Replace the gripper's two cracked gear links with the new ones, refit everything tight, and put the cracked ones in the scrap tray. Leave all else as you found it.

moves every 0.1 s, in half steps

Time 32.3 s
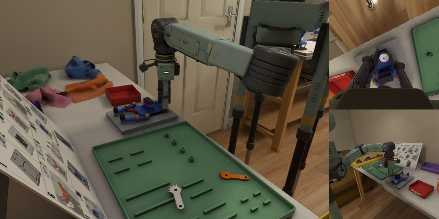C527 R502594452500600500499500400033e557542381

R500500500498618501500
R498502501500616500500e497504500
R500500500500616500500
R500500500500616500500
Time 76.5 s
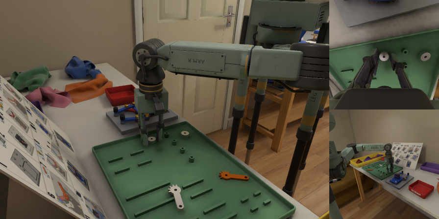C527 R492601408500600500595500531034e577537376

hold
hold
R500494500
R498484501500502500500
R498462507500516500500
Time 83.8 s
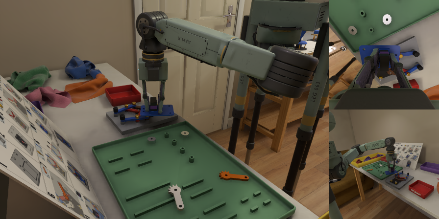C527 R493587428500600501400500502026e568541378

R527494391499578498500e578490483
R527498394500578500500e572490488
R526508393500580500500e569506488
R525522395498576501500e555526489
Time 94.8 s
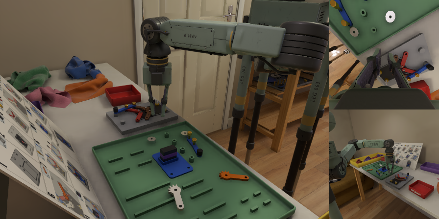C527 R495591433501600500400501506018e570529380

R444512552501524502500
R462516533500516503500
R479518518500510503500
R492514507
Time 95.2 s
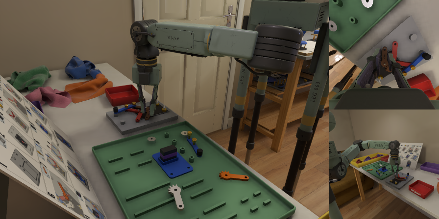C527 R488594439500600500401500516018e559531384

hold
R500502497
hold
hold
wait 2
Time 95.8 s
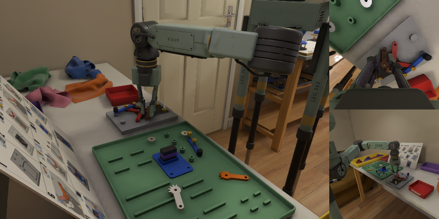C527 R487595439500600500401500516018e559532383

R500504500
R499510498
R500514497
R502514499
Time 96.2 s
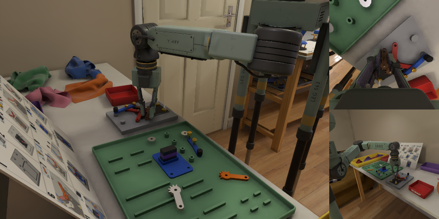C527 R487596439500600500401500516018e559532383

R503512500
R501510502
hold
hold
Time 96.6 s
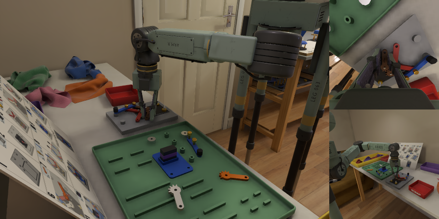C527 R488598439500600500401500516018e559533383

R499500498500500500490
hold
hold
hold
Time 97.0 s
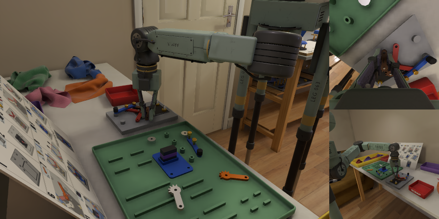C527 R487598439500600500401500516014e559533383

hold
hold
hold
hold
R500496500
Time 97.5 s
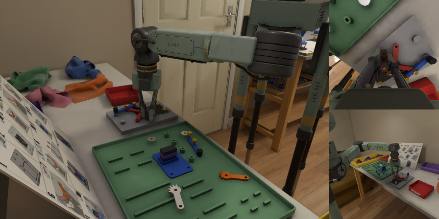C527 R487598439500600500401500516013e559533383

R500492500
R499484498
R499480498
R499482498
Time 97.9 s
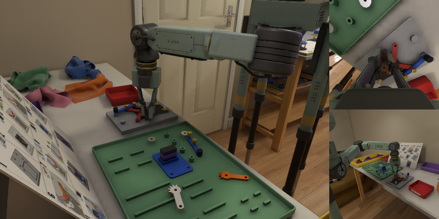C527 R487596439500600500401500516013e559532383

R500488500
R500494500
hold
hold
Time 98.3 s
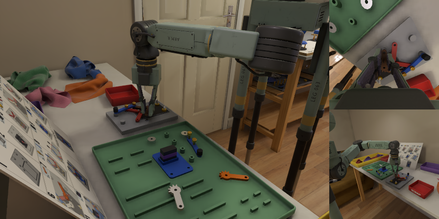C527 R487594439500600500401500516013e559531383

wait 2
R495494504500498500500
R491486511500494500500
R477478531500488500500
R464476553500480500500
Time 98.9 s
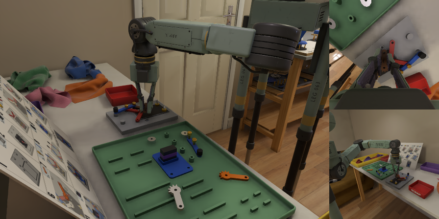C527 R485591441500600500401499511013e556530385

R450482573500472500500
R439492582500468500500
R435500589500466500500
R433504596500464500500
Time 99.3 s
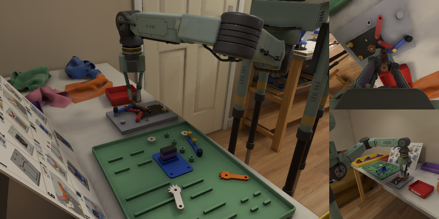C527 R473589458501600500401501489013e539527397

R431508597500464503500
R431514595500466503500
R439530580500470503500
R451544559501476502500
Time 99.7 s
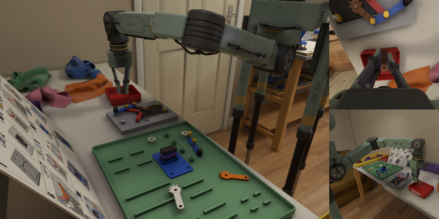C527 R460592477501600499406501466013e523528414

R469550535501484502500
R485546516501492502500
R495534504
R500520503501500502515
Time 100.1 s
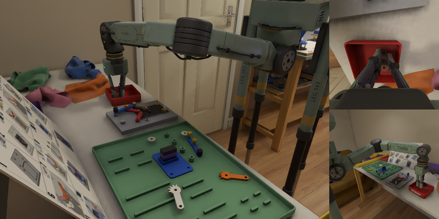C527 R455601482500600500409500459013e519533418

R500508500500500500509
R500502500
hold
hold
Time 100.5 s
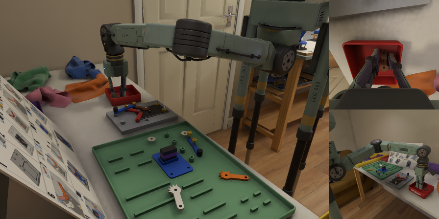C527 R455602482500600500409500459022e519533418

hold
R500492500
R500482500
R500462500
R502446499500500500505
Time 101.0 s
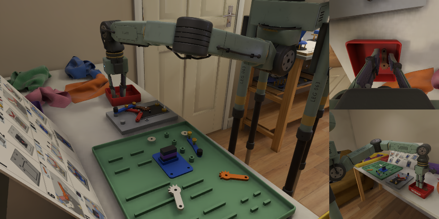C527 R455599482500600500409500459022e519531419

R508442485
R515448468500502500500
R525470441500504500496
R531484417500504500500
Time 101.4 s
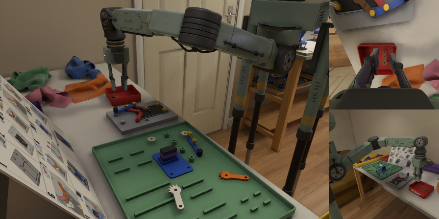C527 R458588476500600500408500460026e524526414

R536496402500504500500
R540496396500506500500e560522423
R541498395500506500500e563528426
R541500395500506497500
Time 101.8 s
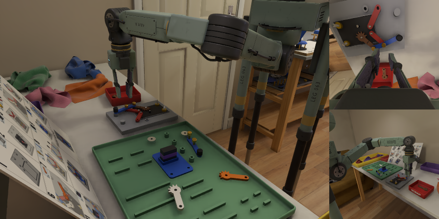C527 R466587455499600500407499463023e537529398

R540500391
R540500391499506498500
R540498396500506500500
R541498398500506500500
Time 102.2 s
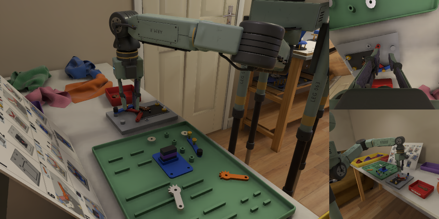C527 R475587432499600500405499467023e553530387

R541498401499504498500
R539500399499504498500
R538500400499506498500
R538502398499506498500
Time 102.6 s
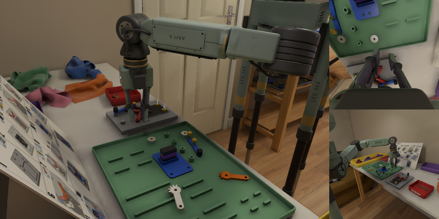C527 R483587412500600500404500471023e567532380

R540502396500506500500e565500483
R542500397500504500500e565498486
R548498394499504498500e562500489
R546500398499506498500e557508490
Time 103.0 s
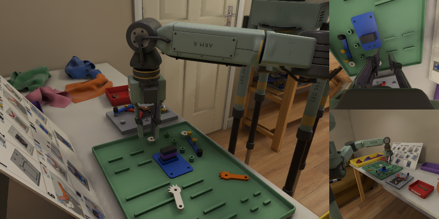C527 R492587390500600500403500474023e581532377

R547502395500506500500e556512491
R546504398500506500500e547510493
R548506397
R545508397499504498500
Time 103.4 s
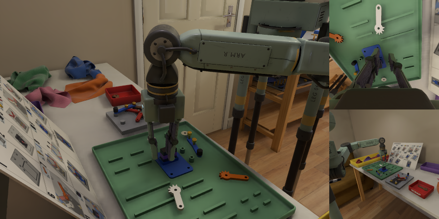C527 R501588369500600501402500478023e591535375

R541520398499506498500
R534530409
R524536434498502501500
R518534457498502501500
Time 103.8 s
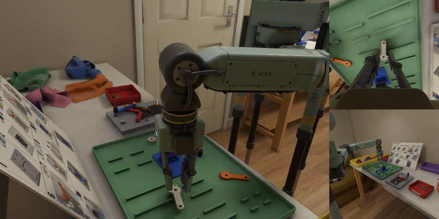C527 R509593350500600501402500481023e595539374

R510528478
R502516493
hold
hold
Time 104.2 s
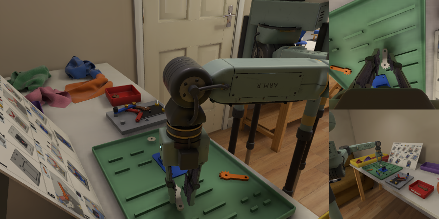C527 R510597347500600500402500482023e596541374

hold
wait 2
R498502501
R497506500
R497510500
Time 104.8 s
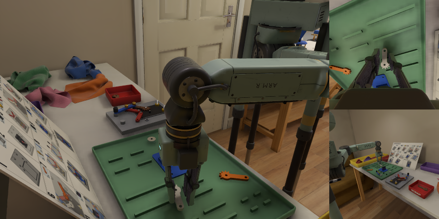C527 R510597347500600500402500482023e596541374

R500512500
R500512500
R500510500
R497508500
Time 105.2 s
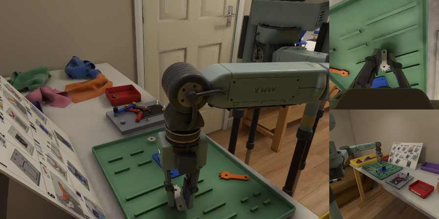C527 R509599347500600500402500482023e596542374

hold
R500502500
hold
R500500500500500500484
R500500500
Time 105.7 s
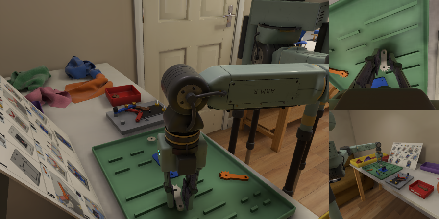C527 R509600347500600500402500482023e596543374

hold
hold
hold
hold
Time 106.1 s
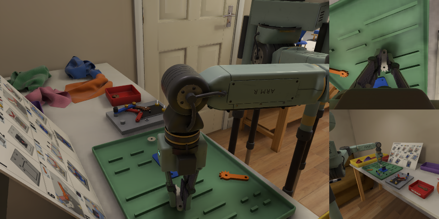C527 R509600347500600500402500482013e596543374

hold
hold
hold
hold
R498494501
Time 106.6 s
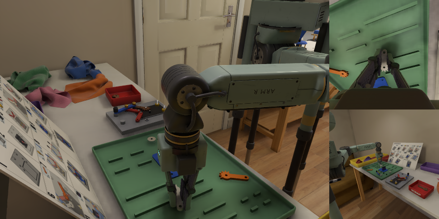C527 R509600347500600500402500482013e596543374

R498484504500502500500
R496462520
R492446539500504500500
R486444563500506500500
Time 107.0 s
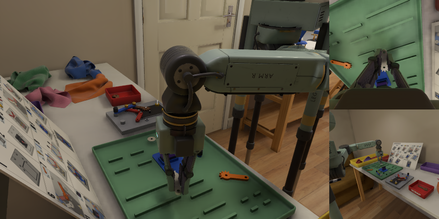C527 R508592353500600500401499484013e596539374

R482454582500510500500
R477474595500510500500
R473490603502510499500
R473502600502512499500
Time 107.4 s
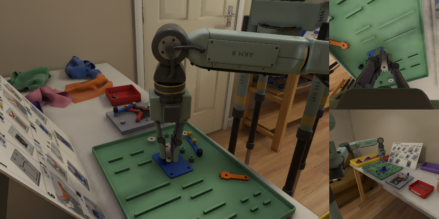C527 R503587373500600499400500491013e594534375

R473504600503512500500
R475502602503510500500
R476498603500510500500
R475496605500512500500
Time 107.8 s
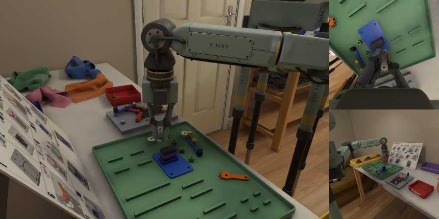C527 R498587394500600499400500499013e587533376

R473498609503512500500
R472498607503512500500
R473500603500512500500
R475500605500512500500
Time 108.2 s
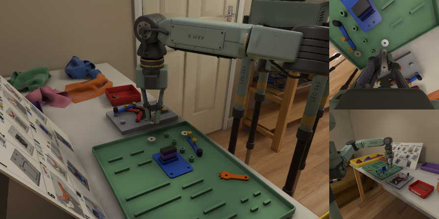C527 R492587416500600499400500508013e576531378

R475502599500510500500
R477510592503510500500
R480520584503508500500
R486528563501506502500
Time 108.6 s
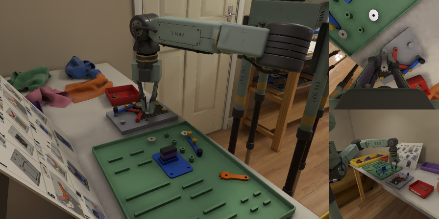C527 R488590435500600500401500514013e563530382

R493532541
R496526520500502500500
R498516507
hold
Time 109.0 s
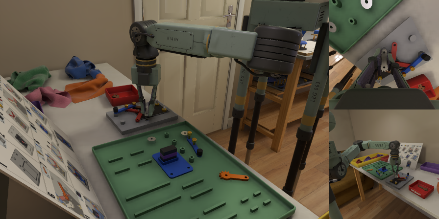C527 R487594439500600500401500516013e558532384

R502502499
hold
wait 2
R500502500
R501506502
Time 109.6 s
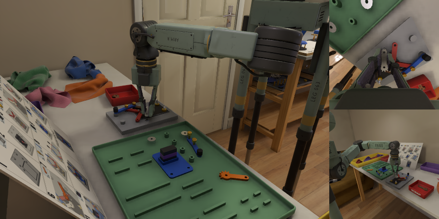C527 R487594439500600500401500516013e559532383

R500508503
R498508501
R500506500
R500504500
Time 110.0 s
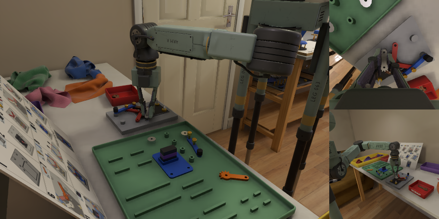C527 R487596439500600500401500516013e558532383

R499504498
hold
R500500500
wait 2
R500504500
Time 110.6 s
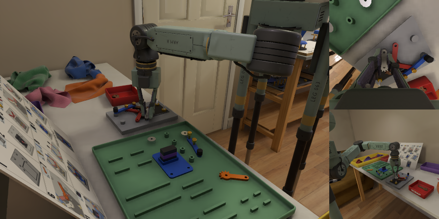C527 R487596439500600500401500515013e558533383

R502510499
R502512499
R500508497
hold
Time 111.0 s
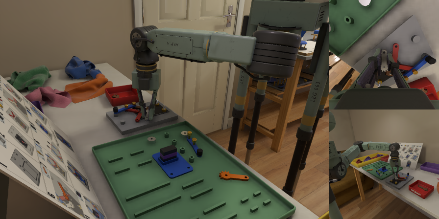C527 R487598439500600500401500515013e558533383

hold
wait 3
R500502497500500500514
R502502499500500500503
R502498499
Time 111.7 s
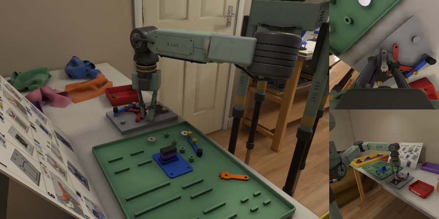C527 R487598438500600500401500515016e559534383

R501488502
R506476498
R511462491500496500500
R527460476500488500512
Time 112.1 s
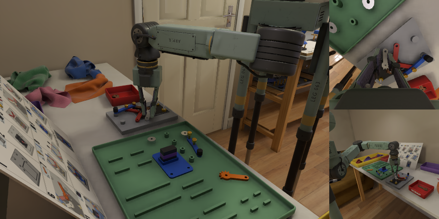C527 R489594438500600500401500514016e560532383

R547472456500480500500
R566486439500472500500
R577494427500468500500
R582498420500464500500
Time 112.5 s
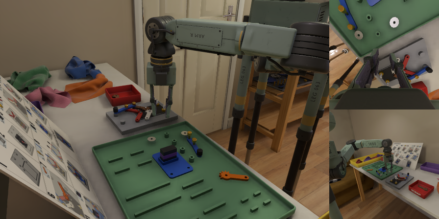C527 R501590426499600500400499496028e578529378

R585498418500464497500
R580502422500466497500
R570508434500470497500
R553516448500476500500
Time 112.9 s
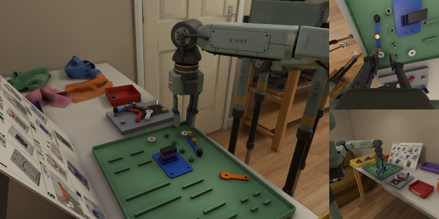C527 R517590410500600500404500472028e601530377

R530520468500486500500
R514518483499492498500
R506514492
R503508500
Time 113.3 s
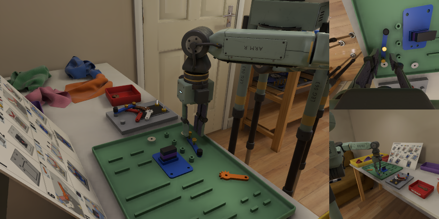C527 R522594406500600500406500465028e607532377

R501504502
hold
hold
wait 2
R500506503
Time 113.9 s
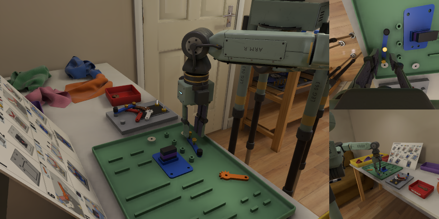C527 R522594406500600500406500465028e607532377

R500512506
R499518508
R499520508
R500522506
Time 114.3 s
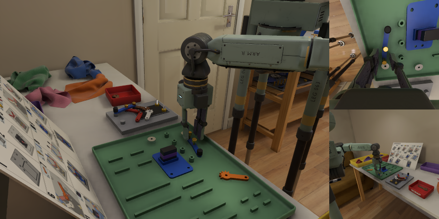C527 R522598408500600500406500465028e606533376

R501520502
R500518500
R500516500
R500512500
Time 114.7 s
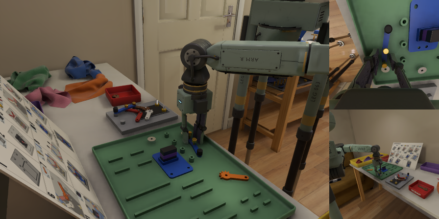C527 R522602408500600500406500465028e606535376

R500508500
hold
hold
R500502500500502500484
hold
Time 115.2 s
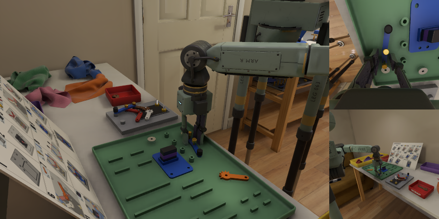C527 R522602408500600500406500466027e606535376

R500502500500500500500
hold
hold
R500502500500500500497
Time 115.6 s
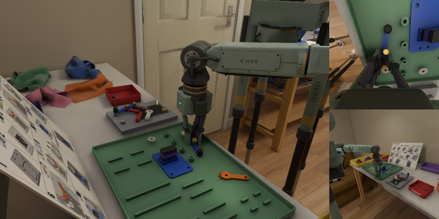C527 R522602408500600500406500466014e606535376

hold
hold
hold
hold
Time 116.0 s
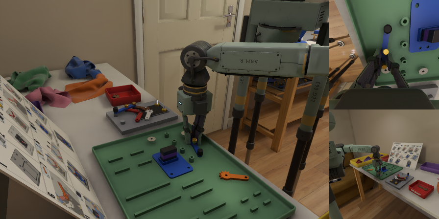C527 R522602408500600500406500466014e606535376

hold
hold
R499500498
R499496498
R499488498
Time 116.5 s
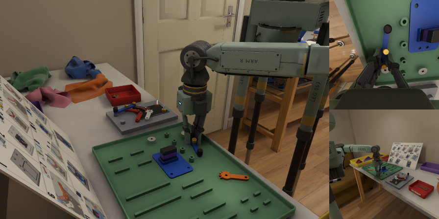C527 R522602407500600500406500466014e606535376

R498468501500504500500
R493450504500510500500
R476442515500528500500
R460448530500548500500
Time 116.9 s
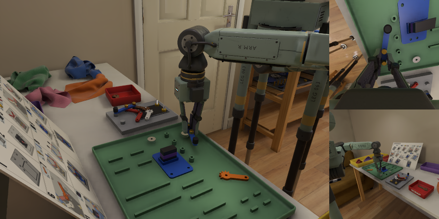C527 R518592410500600500402500479014e604532376

R439462546500572500500
R424480553500586500500
R417492560500596500500
R417500560500600500500
